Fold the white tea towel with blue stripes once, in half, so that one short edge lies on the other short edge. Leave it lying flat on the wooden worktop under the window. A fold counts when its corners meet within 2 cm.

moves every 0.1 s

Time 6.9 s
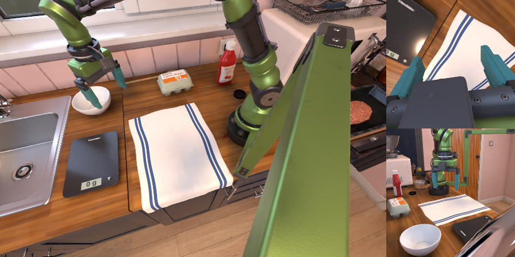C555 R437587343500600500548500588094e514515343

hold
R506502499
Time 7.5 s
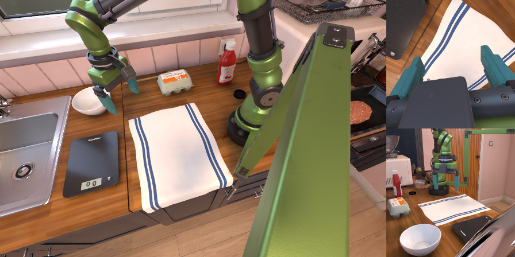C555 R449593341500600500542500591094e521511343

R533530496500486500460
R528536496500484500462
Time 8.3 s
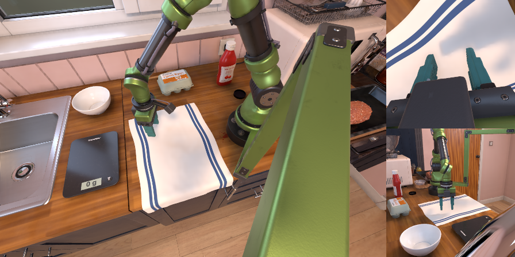C555 R463629339500600500508500600050e517513344

R501524500
R500513500
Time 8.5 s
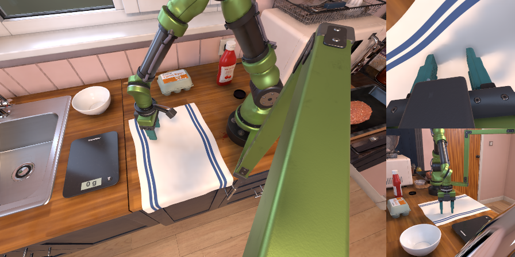C555 R464633339500600500507500600050e513515344

hold
R499501500
hold
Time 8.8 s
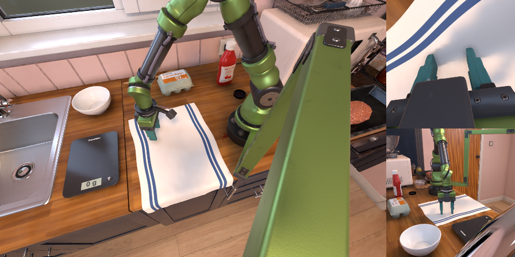C555 R463634339500600500507500600050e512516344

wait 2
R499501504
R498501511500501500500
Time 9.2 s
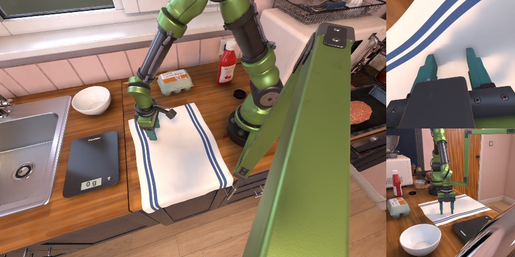C555 R463634340500600500507500600050e512516344

R497501516500504500500
R496501518500506500500
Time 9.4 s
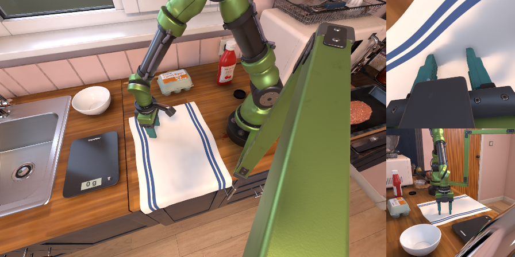C555 R462634343500600500510500600050e512516345

R496502519500506500500
R496502519500506500500
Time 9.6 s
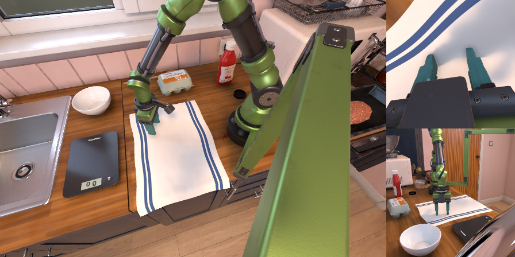C555 R461634347500600500514500599050e512516347

R497502518500505500500
R497501517500504500500
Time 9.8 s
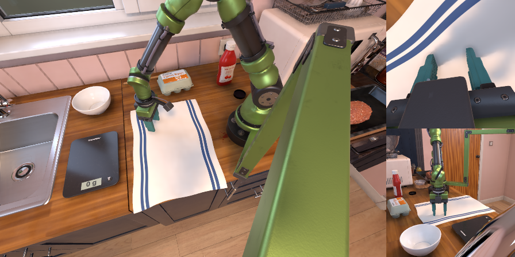C555 R461634351500600500518500598050e511517348

R498501512
hold
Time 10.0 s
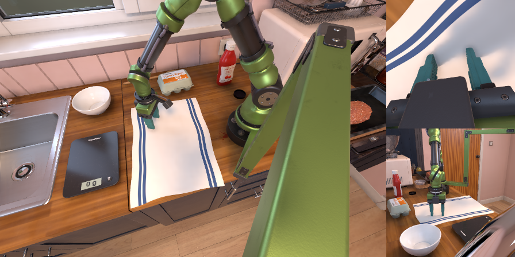C555 R460634353500600500520500598050e511517350

R500501502
hold
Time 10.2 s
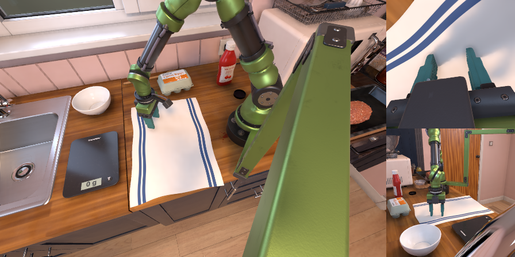C555 R460634354500600500520500598050e511517350

hold
R500498500
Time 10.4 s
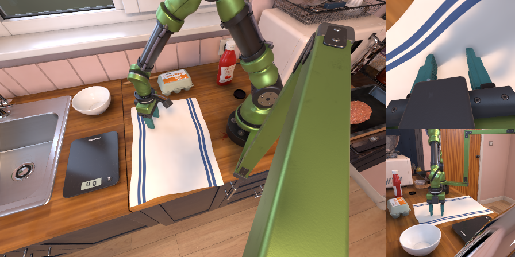C555 R460634354500600500520500598050e511517350

R500491499500500500497
R500481496500500500496
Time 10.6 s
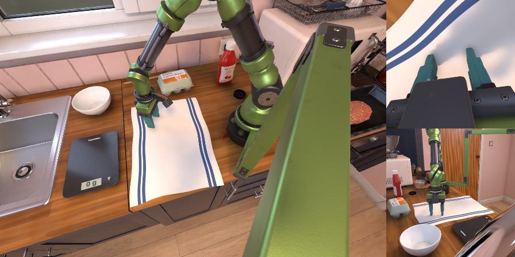C555 R460632354500600500520500598050e512516349

R499470487500499500500
R498464477500497500500
